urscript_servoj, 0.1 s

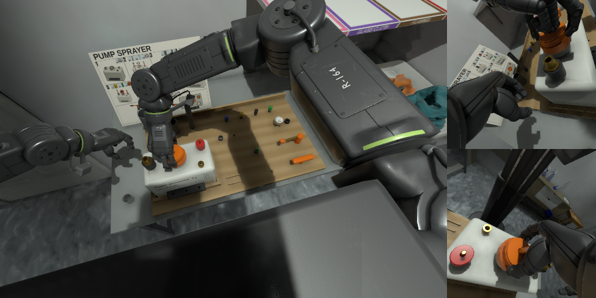R joints 96 4 -115 84 133 -69 -101, 388 62 212, 9 -3 -100, -96 26 -9, 55, tips 12 5 105, 20 71 105, 6 73 105, -8 33 55, -18 33 50. L joints 88 70 -111 120 73 -33 6, 443 209 191, 0 0 -100, -65 76 0, 21, tips 12 -23 105, 20 -56 105, 5 -56 105, -8 -34 55, -18 -33 50. Torso joints 850. Base. Head -15 61. Camera 116 -14 682, 46 -13 -88, -26 -97 0
servoj([1.6778, 0.0663, -2.0074, 1.4664, 2.3296, -1.2029, -1.7671]) # right
rq_move(82) # right
set_thumb([0.012, 0.005, 0.105]) # right
set_index([0.020, 0.071, 0.105]) # right
set_middle([0.006, 0.073, 0.105]) # right
set_ring([-0.008, 0.033, 0.055]) # right
set_little([-0.018, 0.033, 0.050]) # right
servoj([1.5295, 1.2172, -1.9449, 2.0980, 1.2765, -0.5793, 0.0977]) # left
rq_move(190) # left
set_thumb([0.012, -0.023, 0.105]) # left
set_index([0.020, -0.056, 0.105]) # left
set_middle([0.005, -0.056, 0.105]) # left
set_ring([-0.008, -0.034, 0.055]) # left
set_little([-0.018, -0.033, 0.050]) # left
set_torso([0.850])
set_base([0.000, 0.000, 0.0000])
set_head([-0.2643, 1.0681])

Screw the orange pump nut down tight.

servoj([1.7177, 0.2004, -2.0492, 1.6576, 2.2731, -0.8382, -1.2339]) # right
rq_move(92) # right
set_thumb([0.012, 0.008, 0.105]) # right
set_index([0.019, 0.069, 0.105]) # right
set_middle([0.005, 0.071, 0.105]) # right
set_ring([-0.008, 0.034, 0.055]) # right
set_little([-0.018, 0.033, 0.049]) # right
servoj([1.5291, 1.2155, -1.9450, 2.0953, 1.2784, -0.5789, 0.0960]) # left
rq_move(188) # left
set_thumb([0.013, -0.023, 0.105]) # left
set_ring([-0.008, -0.034, 0.056]) # left
set_base([0.000, 0.000, 0.0001])
